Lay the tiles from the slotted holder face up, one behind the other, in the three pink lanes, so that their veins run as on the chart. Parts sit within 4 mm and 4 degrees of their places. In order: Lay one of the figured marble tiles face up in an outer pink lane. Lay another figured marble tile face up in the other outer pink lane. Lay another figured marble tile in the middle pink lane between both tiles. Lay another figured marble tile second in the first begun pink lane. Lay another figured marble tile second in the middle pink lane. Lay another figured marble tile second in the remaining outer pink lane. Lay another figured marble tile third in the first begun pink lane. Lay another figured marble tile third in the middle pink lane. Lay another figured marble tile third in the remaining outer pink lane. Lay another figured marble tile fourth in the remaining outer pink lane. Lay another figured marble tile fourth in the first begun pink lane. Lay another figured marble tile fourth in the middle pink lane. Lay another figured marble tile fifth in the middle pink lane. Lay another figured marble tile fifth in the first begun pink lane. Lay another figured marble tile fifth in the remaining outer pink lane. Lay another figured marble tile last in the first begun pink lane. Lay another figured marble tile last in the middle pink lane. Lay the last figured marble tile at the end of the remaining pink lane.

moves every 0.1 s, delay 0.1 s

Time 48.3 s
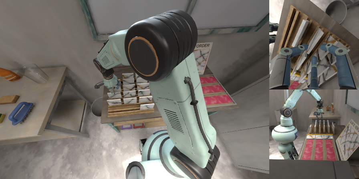C558 R463641336500600500488500599040t500472647i525514646m476514647e515527288 E494557

hold
hold
hold
R500507501
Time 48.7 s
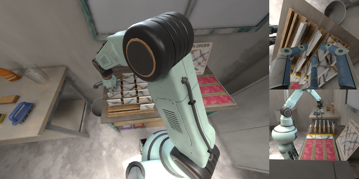C558 R463641336500600500489500599040t500472647i525514646m476514647e514527288 E494557

R500515501
R501522500
R501525500t500507500i495497500m505497500
R500519500t500513500i490494500m511494500
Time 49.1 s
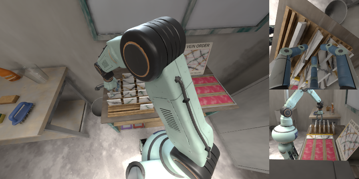C558 R463650336500600500489500599035t500475647i523513647m478513647e512531291 E494557

R500511500t500513500i490494500m511494500
R500504500t500512500i489494500m511493500
Rt500506500i495497500m505497500
Rt500502499i499499499m502499499
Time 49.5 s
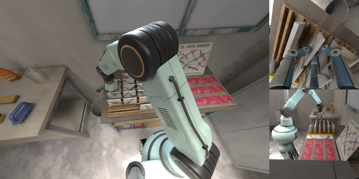C558 R463652337500600500489500599014t500486648i513509647m487508648e511532292 E494557

Rt500510494i490493493m511493492
Rt500516491i482489488m519488487
Rt500517490i482489488m518488487
Rt500520488i486488489m514487489
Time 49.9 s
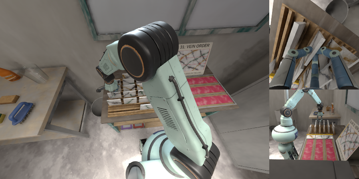C558 R463652336500600500489500599006t500487647i507507644m495507644e511532292 E494557

R500495501i487488490m512487490
R500489501i488487490m512486490
R500478500t500520488
R500466499
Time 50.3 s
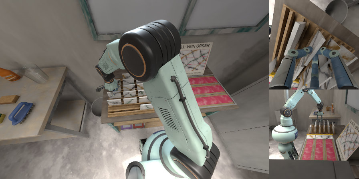C558 R463647337500600500489500599005t500487646i507507643m495507644e512530290 E494557

R501454499i488486490m512485490
R504447500500499499500
R511450500500497499500
R521459499500494498500i489485490m510484490
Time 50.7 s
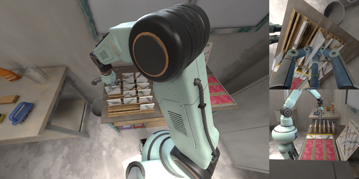C558 R466624337500600500485500599005t500487646i507507643m495507644e520522284 E494557

R536472497500489497500
R548483496499485497500i490486491m509484491
R557491495499482497500
R563495495499480496500
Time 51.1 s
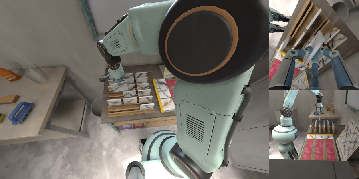C558 R485618335503600500466501594005t500486647i507506643m495506644e532514276 E494557

R565498494499480496500i491486492m508484491
R565500493499480496500
R564500493499480495500
R563500494498480495500i492486492m507484492
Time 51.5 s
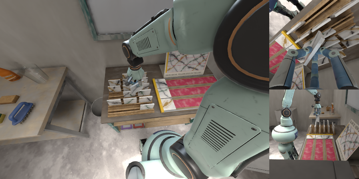C558 R513618333508600501439504580005t500486647i507506644m495506644e544508268 E494557

R564500495498480495500
R565499495498480495500i493486492m506484492
R565499494498480495500
R564501495498480495500i494486493m505484493
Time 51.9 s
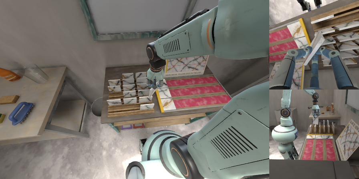C558 R541618330513599502419510557005t500486647i507506644m494506644e552506260 E494557

R563503494497480495500
R562504494497480495500
R561509493497481495500t500522487i495485493m504484493
R559514494497481495500
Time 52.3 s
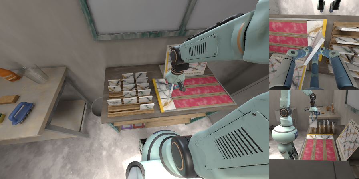C558 R569620328518598502406516531005t500486647i507506644m494506644e555505258 E494557

R558522495496482495500
R558529496496483495500
R556533496497483495500i496485494
R550532497497485496500
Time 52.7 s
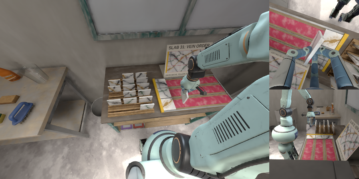C558 R596634326523597503403523501005t500486647i507506644m494506644e561508268 E494557

R539530497497488496500
R528527498498491497500
R515519499499495498500
R507513500500497498500
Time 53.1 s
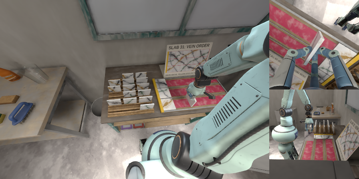C558 R607644325525597502404525490005t500485647i507506644m494506644e568512278 E494557

R502506501t500523486m503485494
hold
hold
hold
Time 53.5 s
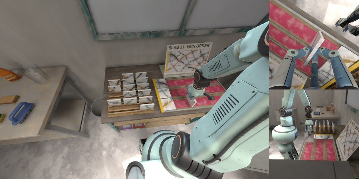C558 R607645325526597503404526489005t500486647i507506644m494506644e569513280 E494557

R500503504495501497500
R499507507491501495500
R499509508493500496500
R501508505496500498500
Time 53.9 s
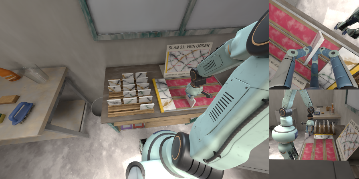C558 R607649327531595493405530487005t500486647i507506644m494506644e569516286 E494557

R501505504
R500503504501500500500
R501503500505500501500
R502504495508500500500t500518490i495493496m505492496
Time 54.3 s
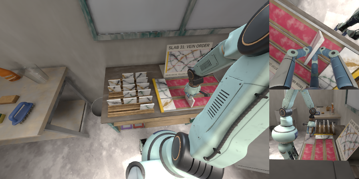C558 R608650328530595497405530488005t500486647i507506644m494506644e570517288 E494557

R499504494506500497500t500506497i499496499m501496499
R494504497503500494500t500499500i501500500m499500500
R490505500502500490500t500496500i503501500m497501500
R489506500501500488500t500495500i504502500m495502500
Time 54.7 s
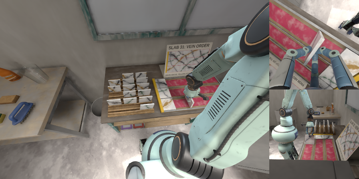C558 R606652327539592502408539490009t500483647i509507644m493507644e568517288 E494557

R490504500501499492500t500484499i517509501m481509501
R492502498t500479499i528514501m476512502
R491504497501500501500t500484500i530514501
R489508496501500502500t500493500i524511499m488506501
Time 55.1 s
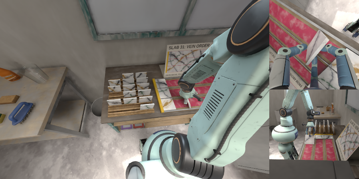C558 R601654326544590503411544490059t500463646i536521646m471518646e564518291 E494557

R489513497501499502500i515507499m494502501
R491517498501499502500i500500501
R493519498i492496501m498500500
R495518498i488494502m498499500
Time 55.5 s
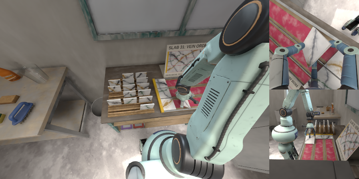C558 R597661325542590505410543489066t500462647i540523646m467520647e564521296 E494557

R497516499i489494501m499499500
R498513500i492494500m501499500
R496508500i494495500
R494504499
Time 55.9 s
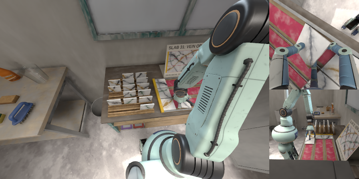C558 R596666325542590505410543490058t500462647i531518647m467519647e564525301 E494557

R493502498
R493501499i499498500
R494500500i501499499
R495500499
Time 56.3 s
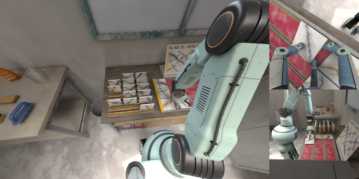C558 R593667324542590505410543489057t500462647i530517647m467519647e562525302 E494557

R495500499i502500499
R494499499i502501500
R496496500i502502500
R500492500500500502500
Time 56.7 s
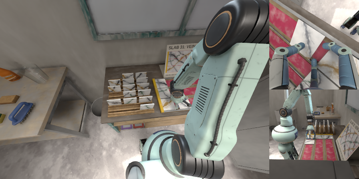C558 R591666324542590505410543489058t500462647i531518646m467519647e561525301 E494557

R508491500499500508500
R514491501498500513500
R517494502499500514500
R515498502499500513500
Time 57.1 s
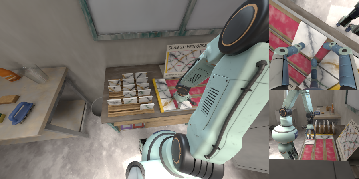C558 R596663325525597503404525489059t500462647i532519646m467519647e568521294 E494557

R515500503498500513500
R515501502498500513500
R517501501499500514500
R521500502499500517500
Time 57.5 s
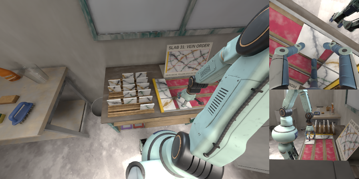C558 R603663325505600500401505489059t500462647i532519646m467519647e578522293 E494557

R523499503498499518500
R523502504498499519500
R521506503499500518500
R514508502500500512500
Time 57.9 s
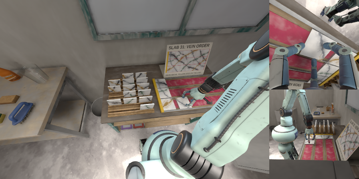C558 R611664326480598498403480489059t500462647i532519646m467519647e592528294 E494557

R506508500500500505500
R497506500
R491502499
R487500499
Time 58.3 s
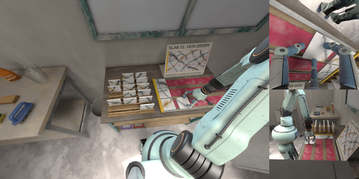C558 R611666326476597497404476489059t500462647i532519646m467519647e595531295 E494557

R486500499
R486501498
R486501498
R487500499
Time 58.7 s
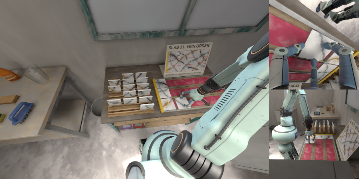C558 R605666326476597498403476489060t500461647i532519646m467519647e591529296 E494557

R489500499t500501500
R492500498
R494500498
R496500499t500502500
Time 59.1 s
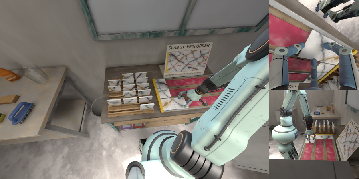C558 R601666325477597498403476489060t500461647i532519646m467519647e589528296 E494557

hold
hold
R501494500
R502488500t500502500
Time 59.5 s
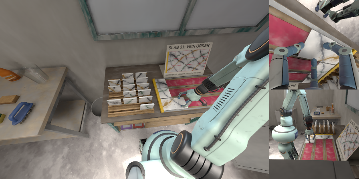C558 R601664325476597498403476489059t500462647i532519646m467519647e589528295 E494557

R501488501t500506499i493496499m508496498
R496490502499502500500t500507498i490494498m511494497
R485489505498506499500t500504500i497498500m503498500
R473486508498511498500t500503500i498499501m502499501
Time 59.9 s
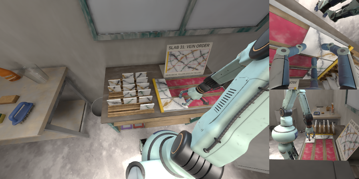C558 R598660326477597497403477494044t500468646i525515645m475514645e585524292 E494557

R458485511497516497500t500503501m500500502
R447486514496520497500t500502500i498499500m502499500
R442487515496523497500t500508498i489494496m511494496
R442487516496524497500t500502499i497498499m503498499
